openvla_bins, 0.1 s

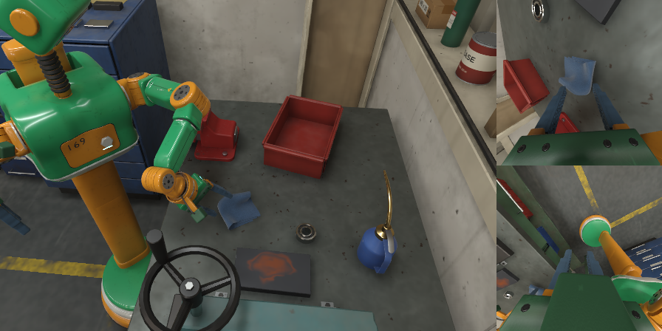R -471 119 704, 10 61 78, -76 -46 46, 30. L -73 99 891, 48 30 82, -65 76 10, 52. Camera 771, 0 -70 -72

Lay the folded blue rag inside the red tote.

128 128 128 128 128 128 94 131 125 128 116 118 145 167
